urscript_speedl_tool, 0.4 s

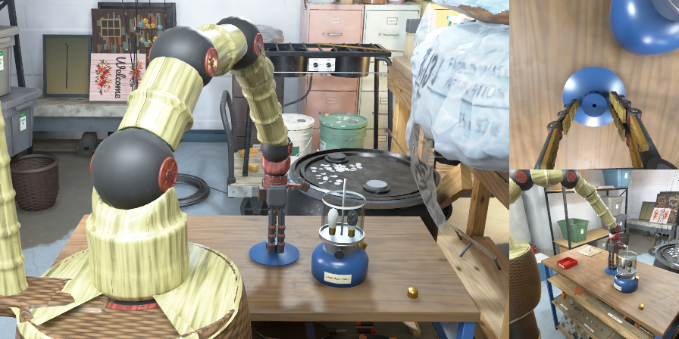R 61 762 1475, 0 100 0, 8 0 -100, 63. Camera 810, 0 35 94, 100 -1 0

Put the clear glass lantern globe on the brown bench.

speedl(in_tool([-0.003, 0.001, -0.039, 0.00, 0.00, 0.00]), a=5)
rq_move(134)
